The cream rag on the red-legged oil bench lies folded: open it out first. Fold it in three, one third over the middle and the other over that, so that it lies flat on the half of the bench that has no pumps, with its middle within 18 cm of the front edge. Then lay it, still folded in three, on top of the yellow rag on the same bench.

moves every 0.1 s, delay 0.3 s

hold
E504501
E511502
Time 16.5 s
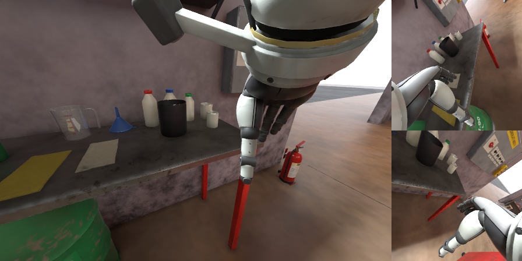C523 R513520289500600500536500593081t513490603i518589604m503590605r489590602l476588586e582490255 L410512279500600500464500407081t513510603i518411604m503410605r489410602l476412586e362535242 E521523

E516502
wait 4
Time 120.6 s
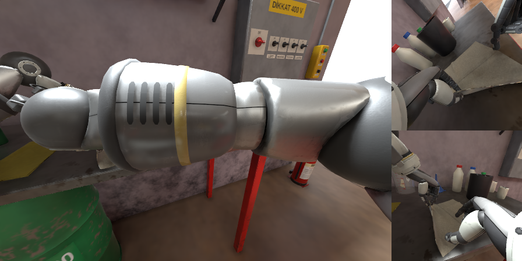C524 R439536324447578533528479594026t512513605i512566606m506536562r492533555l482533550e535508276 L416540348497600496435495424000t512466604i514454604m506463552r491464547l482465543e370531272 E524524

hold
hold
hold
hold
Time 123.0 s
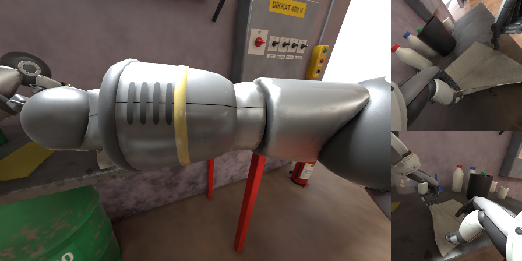C524 R439536324447578533528479594026t512513605i512566606m506536562r492533555l482533550e535508276 L416540348497600496435495424000t512466604i514454604m506463552r491464547l482465543e370531272 E524524

hold
hold
hold
hold
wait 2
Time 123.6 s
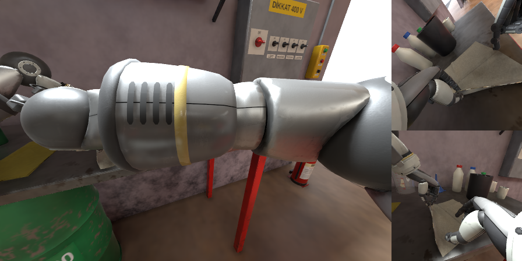C524 R439536324447578533528479594026t512513605i512566606m506536562r492533555l482533550e535508276 L416540348497600496435495424000t512466604i514454604m506463552r491464547l482465543e370531272 E524524

hold
hold
hold
hold
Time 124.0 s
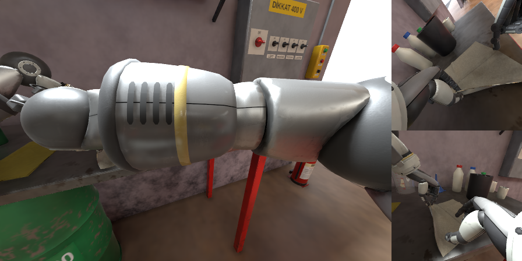C524 R439536324447578533528479594026t512513605i512566606m506536562r492533555l482533550e535508276 L416540348497600496435495424000t512466604i514454604m506463552r491464547l482465543e370531272 E524524

hold
hold
hold
hold
hold
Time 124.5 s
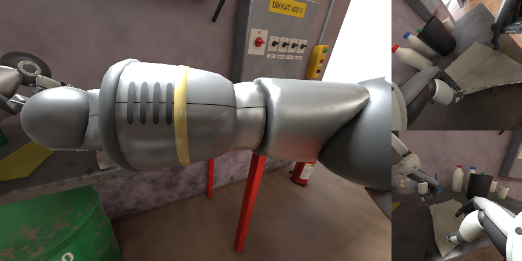C524 R439536324447578533528479594026t512513605i512566606m506536562r492533555l482533550e535508276 L416540348497600496435495424000t512466604i514454604m506463552r491464547l482465543e370531272 E524524

hold
hold
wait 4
R494506501499498502500t500499500
R487511502499495503500t500495500i500504500
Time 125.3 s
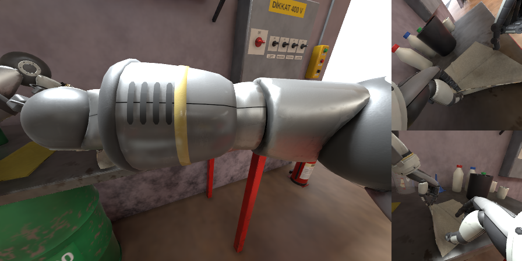C524 R439536324447578533528479594026t512513605i512566606m506536562r492533555l482533550e535508276 L416540348497600496435495424000t512466604i514454604m506463552r491464547l482465543e370531272 E524524

R485514502499494503500
R486514502499495503500
R489515502499496503500
R493515503
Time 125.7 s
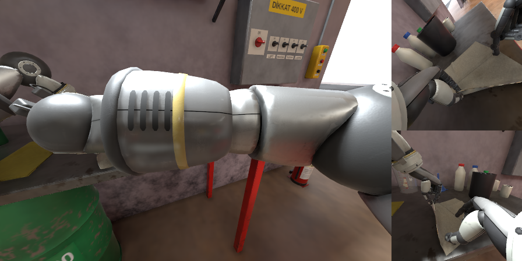C524 R436539325443577530524481595029t512511605i512568606m506536562r492533555l482533550e533512277 L416540348497600496435495424000t512466604i514454604m506463552r491464547l482465543e370531272 E524524

R496516503
R498515502
R499509501
R500503501
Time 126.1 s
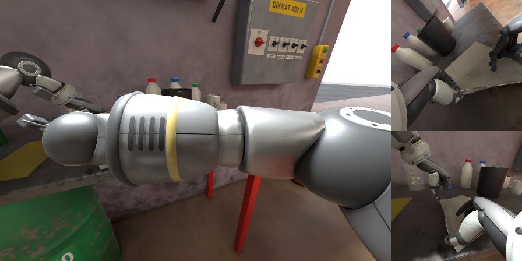C524 R432545325440575526520483596032t512508605i512570606m506536562r492533555l482533550e532516277 L416540348497600496435495424000t512466604i514454604m506463552r491464547l482465543e370531272 E524524

hold
hold
hold
hold
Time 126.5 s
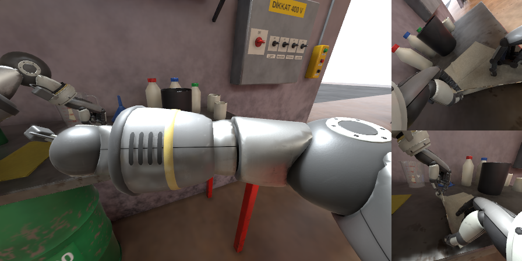C524 R431549326440575526520482596032t512508605i512570606m506536562r492533555l482533550e531518278 L416540348497600496435495424000t512466604i514454604m506463552r491464547l482465543e370531272 E524524

hold
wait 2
Rt500502500
Rt500505500i500497500
hold
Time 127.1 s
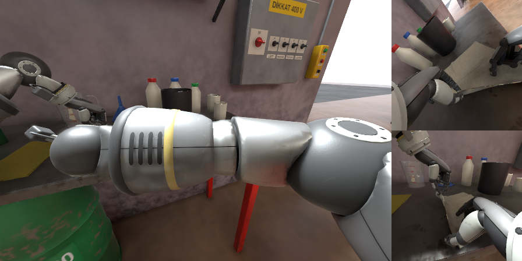C524 R431549326440575526520483596032t512508605i512570606m506536562r492533555l482533550e531518278 L416540348497600496435495424000t512466604i514454604m506463552r491464547l482465543e370531272 E524524

Rt500504500i500496500
Rt500504500i500495500
Rt500504500i500494500
Rt500504500i500494500
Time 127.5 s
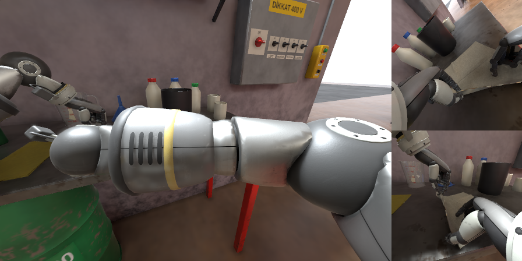C524 R431549326440575526520483596027t512512605i512568606m506536562r492533555l482533550e531518278 L416540348497600496435495424000t512466604i514454604m506463552r491464547l482465543e370531272 E524524

Rt500505500i500493500
Rt500505500i500493500
Rt500505500i500493500
Rt500506500i501493500
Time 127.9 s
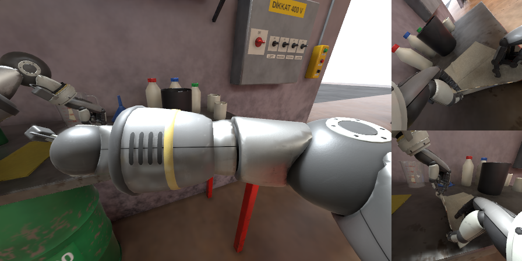C524 R431549326440575526520483596019t512517605i512561606m506536562r492533555l482533550e531518278 L416540348497600496435495424000t512466604i514454604m506463552r491464547l482465543e370531272 E524524

Rt500506500i501493500
Rt500505500i501493500
Rt500506500i501493500
Rt500506499i501493499
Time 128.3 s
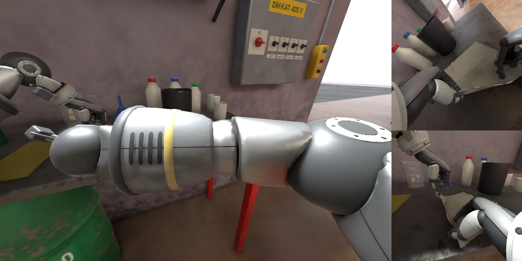C524 R431549326440575526520483596009t513523605i513553606m506536562r492533555l482533550e531518278 L416540348497600496435495424000t512466604i514454604m506463552r491464547l482465543e370531272 E524524

Rt500506499i501492498
Rt500506500i501493498
Ri501496499
Rt500506500i501495499
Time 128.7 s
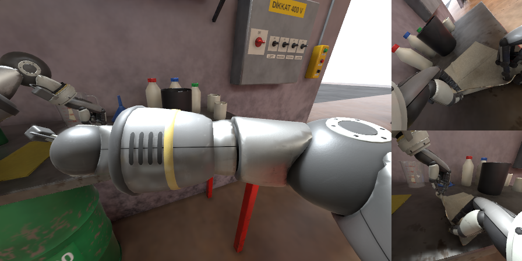C524 R431549326440575526520483596000t513530605i514544606m506536562r492533555l482533550e531518278 L416540348497600496435495424000t512466604i514454604m506463552r491464547l482465543e370531272 E524524

Rt500508499
Ri500497499
Rt501512496i501490496m500500499r500500499l500500499
Rt502518493i503483493m500500497r500500498l500500498
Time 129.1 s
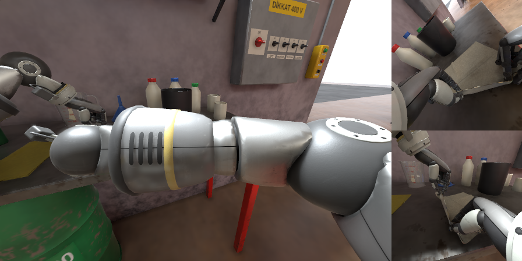C524 R431549326440575526520483596000t512531606i514544606m506536562r492533555l482533550e531518278 L416540348497600496435495424000t512466604i514454604m506463552r491464547l482465543e370531272 E524524

Rt503520491i504479491r500500497
Rm500500497l501500498
Rm500500497r500500498l501500498
Rr500500498
Rm500500497r500500498l500500498
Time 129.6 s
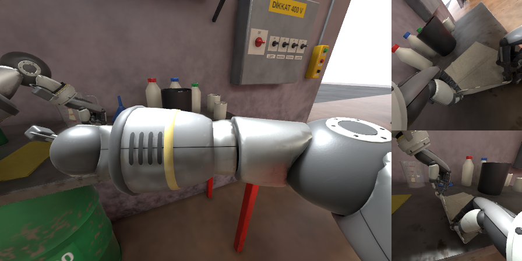C524 R431549326440575526520483596000t512533605i514544606m506536560r492533553l482533548e531518278 L416540348497600496435495424000t512466604i514454604m506463552r491464547l482465543e370531272 E524524

Rr500500498l500500498
Rm500500497r500500498
Rr500501498l500501498
Rm500501498
hold
Rm500501499r500501499l500501499
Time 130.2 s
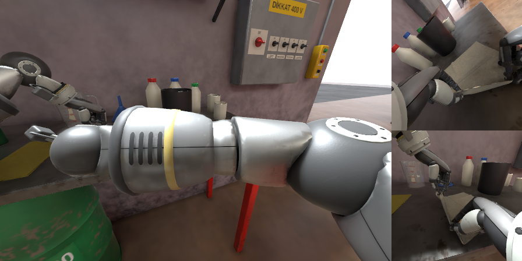C524 R431549326440575526520483596000t512533605i514543605m506536554r492534549l482534544e531518278 L416540348497600496435495424000t512466604i514454604m506463552r491464547l482465543e370531272 E524524

hold
hold
Rr499501499
hold
hold
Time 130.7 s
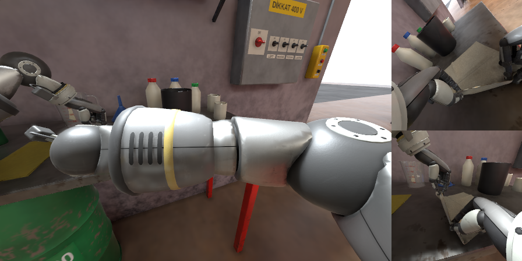C524 R431549326440575526520483596000t512533605i514543605m506538553r492535548l482535543e531518278 L416540348497600496435495424000t512466604i514454604m506463552r491464547l482465543e370531272 E524524

Rr500501500
hold
hold
hold
hold
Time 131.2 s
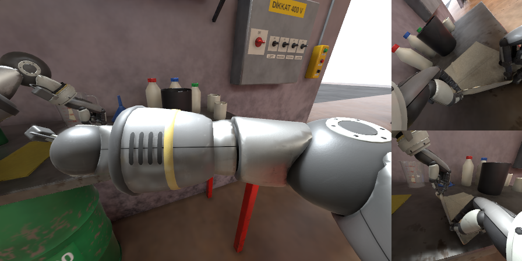C524 R431549326440575526520483596000t512533605i514543605m506538553r491536547l482535543e531518278 L416540348497600496435495424000t512466604i514454604m506463552r491464547l482465543e370531272 E524524

hold
hold
hold
hold
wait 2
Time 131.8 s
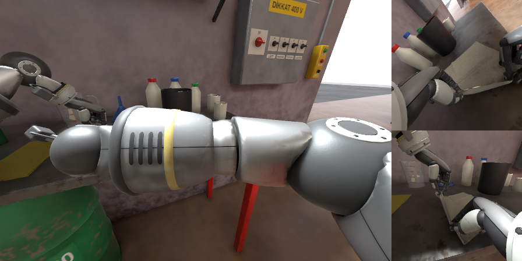C524 R431549326440575526520483596000t512533605i514543605m506538553r492536547l482535543e531518278 L416540348497600496435495424000t512466604i514454604m506463552r491464547l482465543e370531272 E524524

hold
hold
hold
hold
